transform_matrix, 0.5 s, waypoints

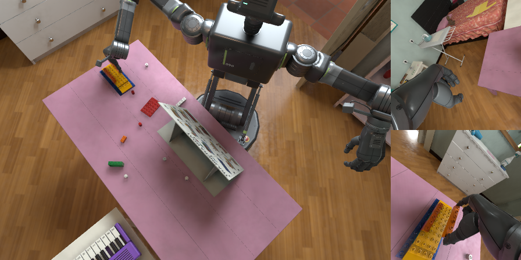R 146 -604 97, 1 0 -100, -49 -87 0, 63, tips 15 -7 125, 16 98 126, 6 45 62, -10 43 56, -22 42 51. L 388 428 409, 0 0 -100, -97 -25 0, 26, tips 15 -26 124, 21 -67 126, 4 -67 125, -12 -68 122, -28 -70 109. Base. Camera 776 15 1223, -35 -10 -93, -33 94 3
right matrix: 0.869 -0.494 0.007 0.146 -0.494 -0.869 0.001 -0.604 0.005 -0.004 -1.000 0.097; gripper: 0.063; thumb: 0.015 -0.007 0.125; index: 0.016 0.098 0.126; middle: 0.006 0.045 0.062; ring: -0.010 0.043 0.056; little: -0.022 0.042 0.051
left matrix: 0.249 -0.968 0.001 0.388 -0.968 -0.249 -0.005 0.428 0.005 0.000 -1.000 0.409; gripper: 0.026; thumb: 0.015 -0.026 0.124; index: 0.021 -0.067 0.126; middle: 0.004 -0.067 0.125; ring: -0.012 -0.068 0.122; little: -0.028 -0.070 0.109
base: 0.000 0.000 0.000

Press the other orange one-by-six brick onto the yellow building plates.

right matrix: 0.866 -0.500 0.004 0.144 -0.500 -0.866 0.009 -0.602 -0.001 -0.009 -1.000 0.085; gripper: 0.048; thumb: 0.018 0.030 0.127; index: 0.017 0.061 0.125; middle: 0.006 0.044 0.063; little: -0.021 0.041 0.051
left matrix: 0.249 -0.968 0.000 0.389 -0.968 -0.249 -0.005 0.428 0.005 0.001 -1.000 0.409; ring: -0.012 -0.069 0.122
